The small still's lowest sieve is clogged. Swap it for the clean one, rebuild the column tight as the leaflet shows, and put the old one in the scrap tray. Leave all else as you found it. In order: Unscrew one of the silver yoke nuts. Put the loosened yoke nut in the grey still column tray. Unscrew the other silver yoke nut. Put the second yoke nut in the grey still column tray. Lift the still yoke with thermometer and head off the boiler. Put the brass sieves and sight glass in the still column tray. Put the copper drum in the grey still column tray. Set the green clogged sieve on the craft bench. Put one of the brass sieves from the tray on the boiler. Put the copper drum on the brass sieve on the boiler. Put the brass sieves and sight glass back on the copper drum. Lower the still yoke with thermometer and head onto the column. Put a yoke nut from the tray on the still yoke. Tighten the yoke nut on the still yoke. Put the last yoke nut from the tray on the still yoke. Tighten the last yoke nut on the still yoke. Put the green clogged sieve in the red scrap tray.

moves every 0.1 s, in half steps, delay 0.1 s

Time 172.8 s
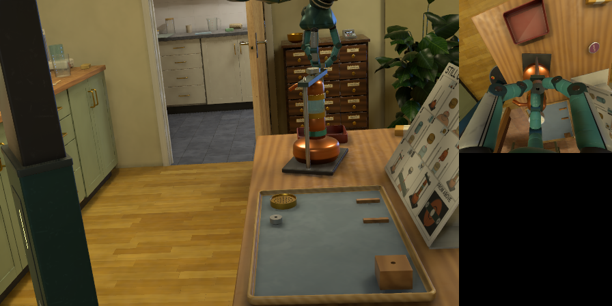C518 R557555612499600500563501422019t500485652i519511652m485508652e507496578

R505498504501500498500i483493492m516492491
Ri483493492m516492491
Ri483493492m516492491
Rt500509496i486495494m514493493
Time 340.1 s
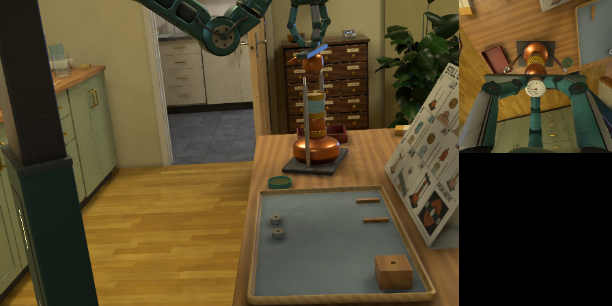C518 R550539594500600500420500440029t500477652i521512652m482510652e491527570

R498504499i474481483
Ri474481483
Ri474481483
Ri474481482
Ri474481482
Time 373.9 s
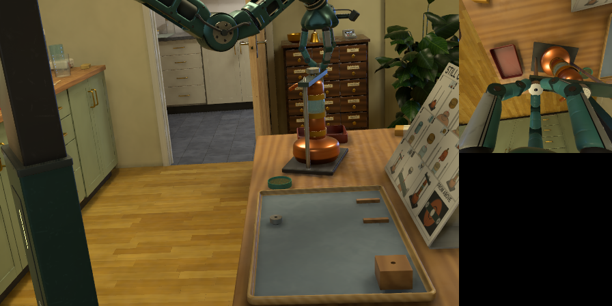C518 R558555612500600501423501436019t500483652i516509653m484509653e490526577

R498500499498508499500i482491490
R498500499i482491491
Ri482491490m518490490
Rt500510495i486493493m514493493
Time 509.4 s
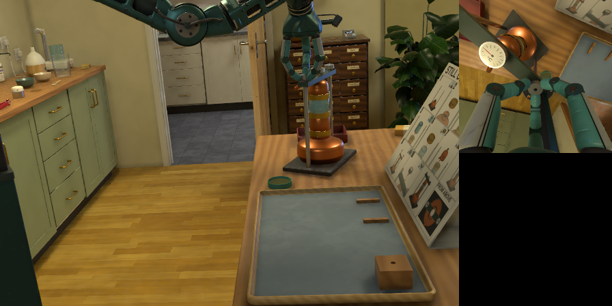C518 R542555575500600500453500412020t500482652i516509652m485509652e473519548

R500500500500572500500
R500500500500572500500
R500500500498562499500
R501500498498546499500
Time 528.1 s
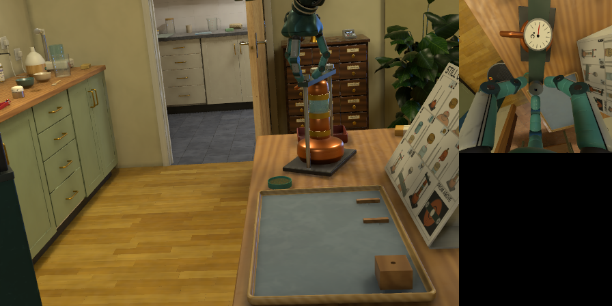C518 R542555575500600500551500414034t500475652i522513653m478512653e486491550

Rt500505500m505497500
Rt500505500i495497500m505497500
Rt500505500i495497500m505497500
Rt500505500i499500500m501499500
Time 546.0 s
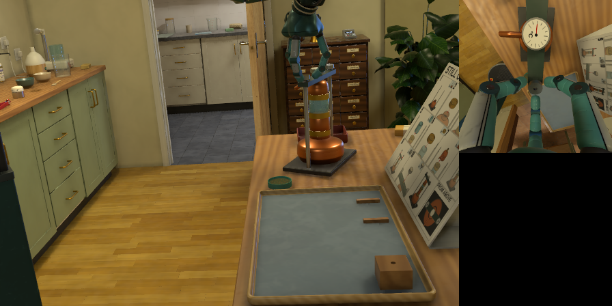C518 R542555574500600500551500414035t500474652i522513652m478513653e486492549

hold
hold
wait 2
R500502500
hold
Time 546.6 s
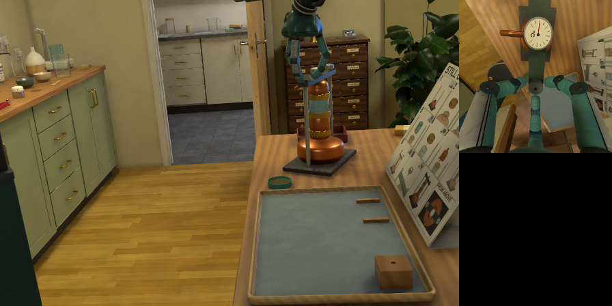C518 R542556575500600500551500414035t500474652i522513652m478513653e486492549

hold
Rt500501500m501499500
Rt500505500i496498500m505497500
hold
Rt500505500i496498500m505497500
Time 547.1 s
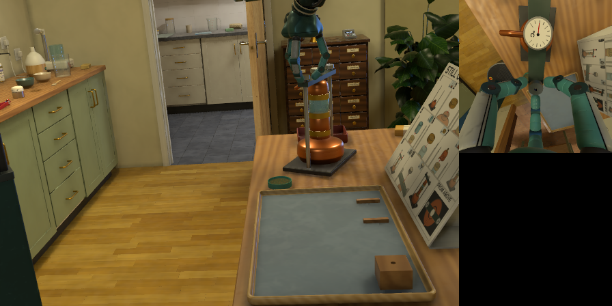C518 R542556574500600500551500414028t500478652i520512652m481511653e486492549

Rt500505500i496498500m505497500
Rt500505500i496498500m505497500
Rt500499500i499500500m505497500
R502500501500512500500t500504498i495497497m506497497
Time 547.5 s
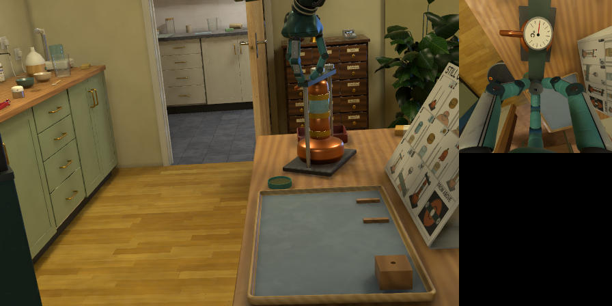C518 R542555574500600500551500414023t500480653i518511653m484509654e486492549

R502502501500526500500t500509496i489493494m512493493
R499502502500544500500t500513494i485491492m515491490
R499500502500560500500t500510495i488493494m513492492
R499500502500570500500t500511495i487492493m514492491
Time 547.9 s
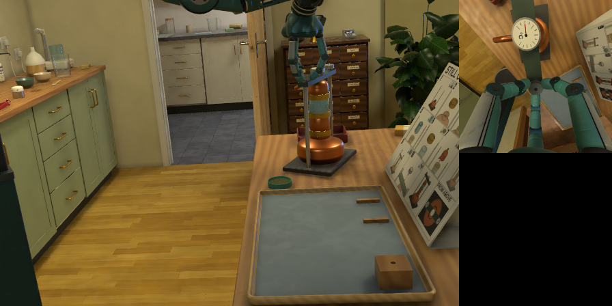C518 R542556575500600500518500402020t500482652i517510652m485509653e481505548

R500500500501572498500t500511495i486492493m515491491
R500500500501572498500
R500500500500572500500i486491492
R500500500500574500500t500512494i485491492
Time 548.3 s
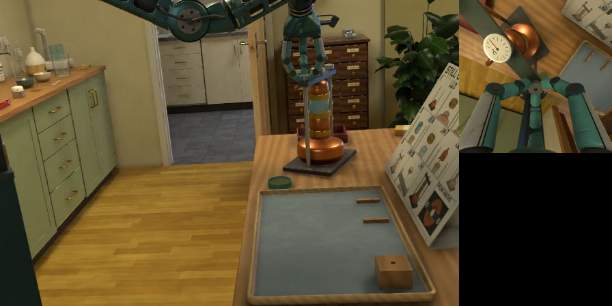C518 R542556575500600500473500404020t500482652i517510652m485508652e475518548

R500500500500574500500m516491491
R500500500500572500500
R500500500500572500500
R500500500500562500500
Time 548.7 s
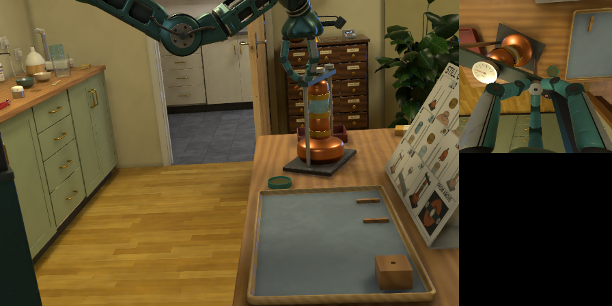C518 R542556575500600500424500435020t500482652i517510652m485508652e470524550

R500500500500548500500
R500500500498528499500
R500500500498512499500
hold
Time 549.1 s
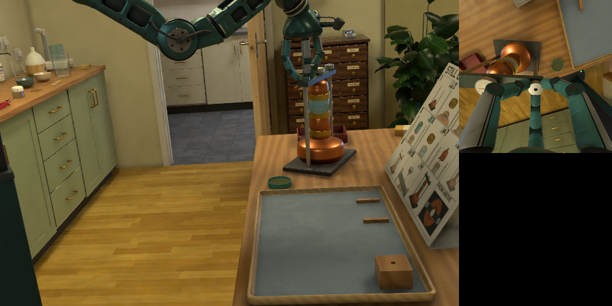C518 R542556575500600500414500449020t500482652i517510652m485508652e468525552

hold
Rt500508496i490494495m511494494
Rt500502499i498499499m503498499
Rt500499500i501500500m499500500
Rt500499500i501501500m499501500
Rt500498500i501501500m499501500
Rt500498500i502501500m498501500
Rt500495500i504502500m494503500
Rt500496500
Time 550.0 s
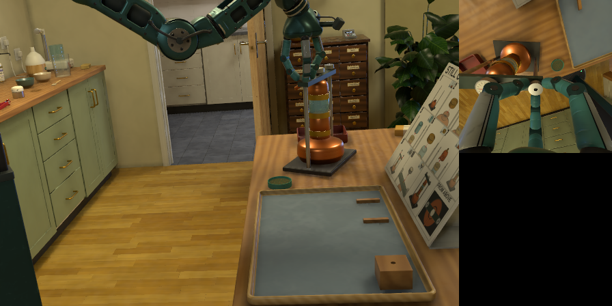C518 R542556575500600500414500449028t500477652i520511652m482511653e468525552

hold
hold
R498498499500494500500
R498498499500474500500
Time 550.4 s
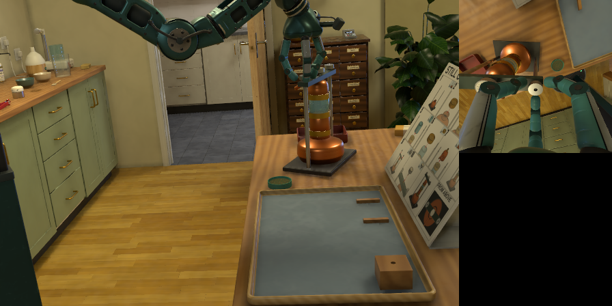C518 R542556575500600500414500449034t500475652i522513652m478513653e468525552

R501500498500448500500
R501500498500420500500
R501498498500402500500
R503498499502394501500
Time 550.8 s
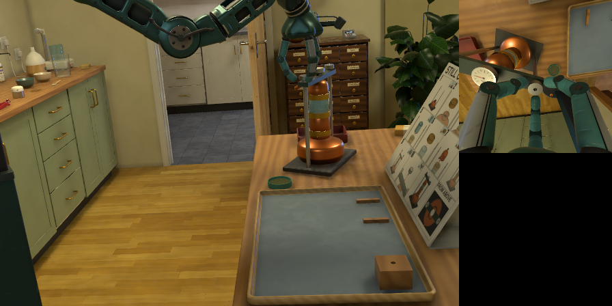C518 R542556575501600499452500412035t500475652i522513652m478513653e472521549

R502498501502392501500
R502498501500394500500
R502500501500400500500
R500500500500418500500
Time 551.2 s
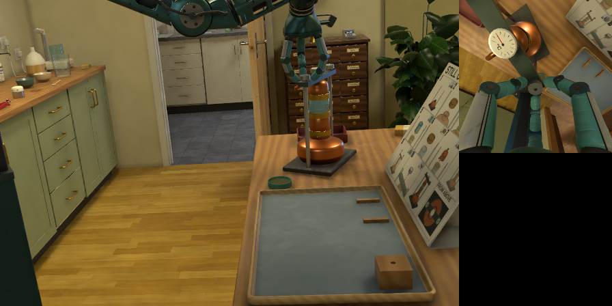C518 R542556575501600500517499401035t500475652i522513652m478513653e481505548

R498498499502440501500
R497498501500466500500
R499498502500488500500
R498502499
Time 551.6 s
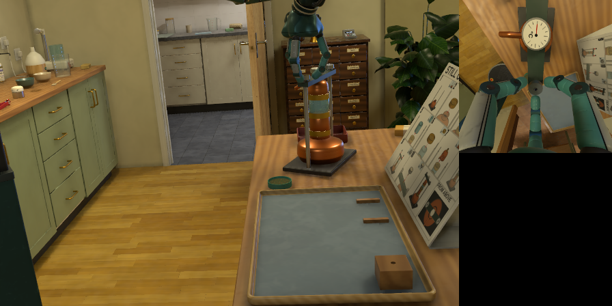C518 R542555575501600500551500414035t500475652i522513652m478513653e486493550

hold
hold
Rt500502501i498499501m503498500
Rt500504501i496498501m505497500
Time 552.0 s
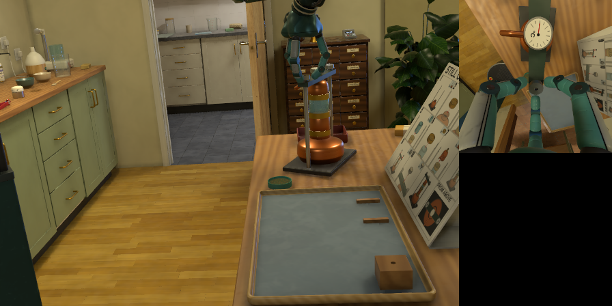C518 R542556575500600500551500414034t500475652i522513652m478513653e486493549

Rt500504500i496498500
Rt500506500i495497500m505497500
Rt500506500i495497500m505497500
Rt500505500i498499500m505497500
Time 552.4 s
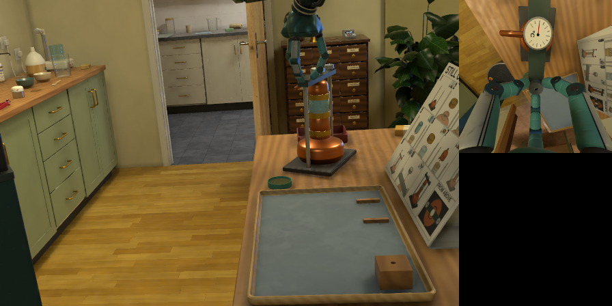C518 R542556575500600500551500414023t500481653i518510653m484510653e486493549

R500500500500502500500t500502499i497498499m502499499
R502502501500514500500t500506496i491495495m508495495
R502502501500530500500t500511494i485491492m514492492
R500502500500550500500t500510495i487492493m513493493
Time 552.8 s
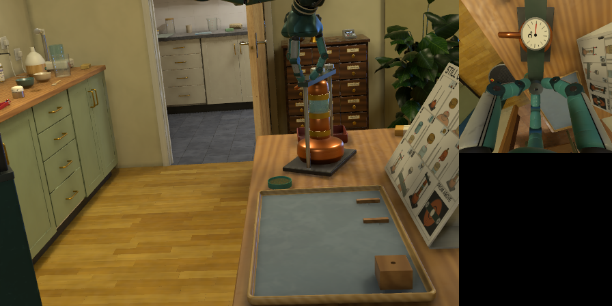C518 R542556575500600500542500409021t500481652i517510653m485509653e484498549

R500500500500564500500t500511495m513493493
R500500500500572500500t500510496
R498500499500574500500m512493494
R498500499500574500500
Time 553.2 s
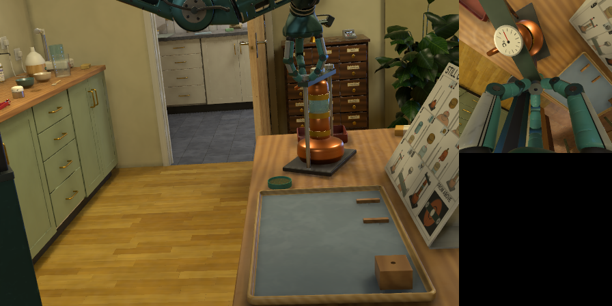C518 R542556575500600500495500400020t500482652i517510652m485509652e477513548

R498500499500572500500
R498500499500572500500t500511495i486492493m513492493
R498498499500572500500
R497498501500572500500t500512495
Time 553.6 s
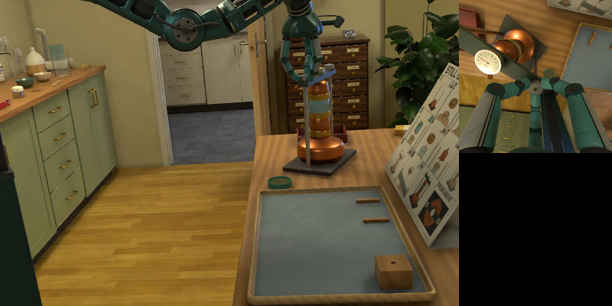C518 R542556575500600500445500416020t500482652i517510652m485509652e472522549

R497500501500570500500i485491492m515491492
R497500501500558500500t500514494i483490491m516490491
R498498499498542499500
R498500499498524499500
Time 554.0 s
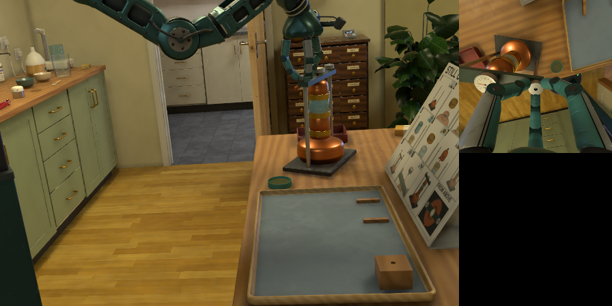C518 R542556575500600500416500446020t500482652i517510652m485509652e468525552

hold
Rt500511495i486491493m514492493
Rt500509496i488493494m511493494
Rt500508496i491494495m509494495
Rt500503499i497498499m503498499
R498498499t500499500i501500500m499500500
hold
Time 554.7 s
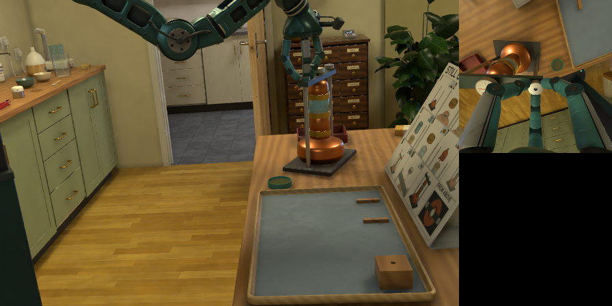C518 R542556575500600500414500449023t500480653i518510653m484509653e468525552

Rt500499500i501501500m499501500
Rt500498500i502501500m498501500
Rt500495499i505503499m494503499
Rt500494499
Rt500496500i503502500m496502500
Rt500499500
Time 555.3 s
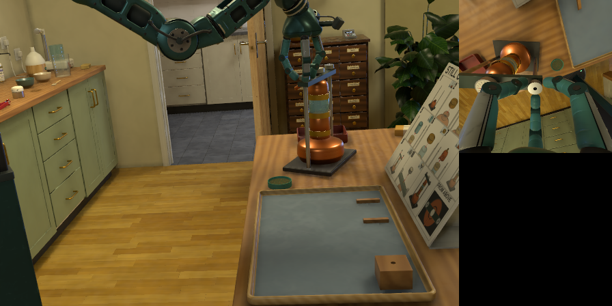C518 R542555575500600500414500449034t500474652i522513652m479512652e468525552

R500500500500496500500
R500500500500478500500
R501500498500454500500
R501500498500426500500
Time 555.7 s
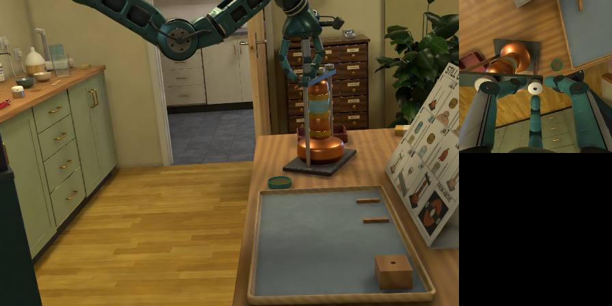C518 R542556575500600499423500436035t500474652i523513653m478513653e469525551

R501500498500404500500
R501500498502394501500
R501500498502392501500
R502498501500392500500
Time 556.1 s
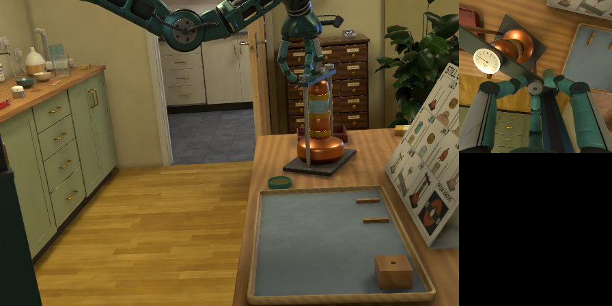C518 R541556574500600500476500403035t500474652i523513653m478513653e476516548

R502498501500398500500
R501498503502416501500
R500500500502436501500
R498500499500462500500
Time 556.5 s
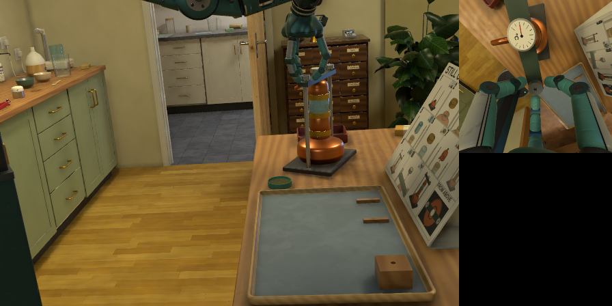C518 R542556575500600500541500409035t500474652i523513653m478513653e484497549

R498500499500484500500
hold
hold
Rt500501500i499499500m501499500
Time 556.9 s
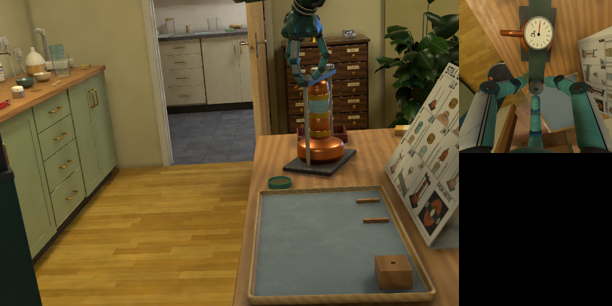C518 R542556574500600501551500414035t500474652i523513653m478513653e486492549

Rt500505500i495497500m505497500
hold
Rt500505500i495497500m505497500
Rt500505500i495497500m505497500
Rt500505500i499499500m505497500
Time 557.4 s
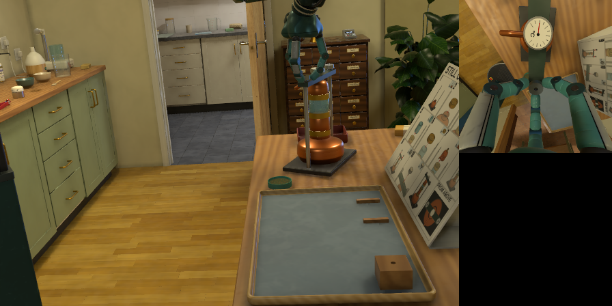C518 R542556574500600500551500414024t500480652i518511653m484510653e486493549

Rt500499500m505497500
R500500500500510500500t500504498i493496497m506497497
R502500501500526500500t500508496i487492494m511494494
R500502500500544500500t500510496i486492493m512493493
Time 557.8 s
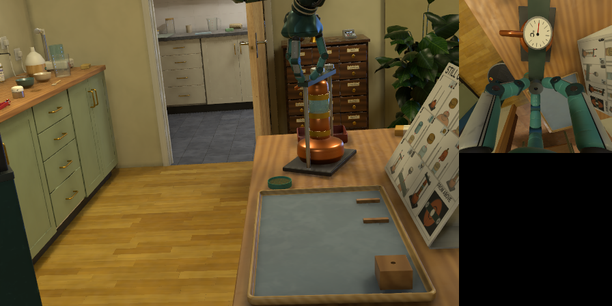C518 R542556574500600500544500410021t500481652i517510653m485509653e484497549

R499500502500560500500
R499500502500570500500m512493493
R499500502500574500500t500510496i487492493
R500500500500574500500t500509496i488493494m511493493
